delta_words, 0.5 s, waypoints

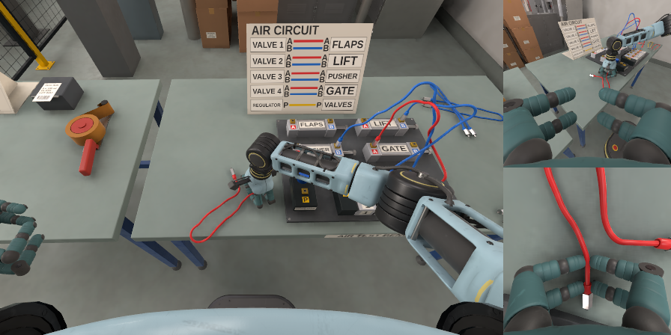R 15 668 328, -7 100 -4, -44 0 90, 2, tips 19 -9 109, 19 10 109, -19 11 106, -19 -10 106. L -362 388 145, 66 34 67, 71 0 -70, 26, tips 19 21 109, 19 -21 109, -19 -21 109, -19 21 109. Base. Head 0 57. Camera 1479, 0 84 54, 100 0 0

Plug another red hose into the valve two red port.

R up 25 away 1 tipnear 1 cw 1 tipleft 4 close 2t500510492i500486488m500489493r500511493 L away 1 tipaway 0 open 1t500500500i500499500m500500500r500500500 B500500500 E499500
